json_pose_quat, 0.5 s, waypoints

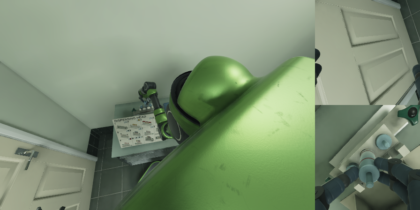R 529 -451 202, -3 0 -100, -97 -23 3, 21, tips 0 -19 145, 12 17 146, -12 20 146. L 427 421 184, 68 18 -71, -68 -18 -71, 126, tips 0 75 145, 12 -74 147, -12 -74 147. Base. Head -52 55. Camera 77 -58 992, 35 -45 -82, -79 -61 0
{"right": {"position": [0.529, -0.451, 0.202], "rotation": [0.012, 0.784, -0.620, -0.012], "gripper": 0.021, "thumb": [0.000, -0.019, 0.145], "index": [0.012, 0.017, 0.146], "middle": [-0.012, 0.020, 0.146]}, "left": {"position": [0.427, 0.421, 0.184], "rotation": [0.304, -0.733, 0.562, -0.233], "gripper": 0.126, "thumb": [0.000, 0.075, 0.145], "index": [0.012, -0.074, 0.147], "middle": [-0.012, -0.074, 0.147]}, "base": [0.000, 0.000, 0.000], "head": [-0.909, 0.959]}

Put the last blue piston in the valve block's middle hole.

{"right": {"position": [0.530, -0.450, 0.198], "gripper": 0.006, "thumb": [0.000, -0.009, 0.142], "index": [0.012, 0.009, 0.144], "middle": [-0.012, 0.009, 0.143]}, "left": {"position": [0.427, 0.422, 0.184]}, "head": [-0.907, 0.959]}
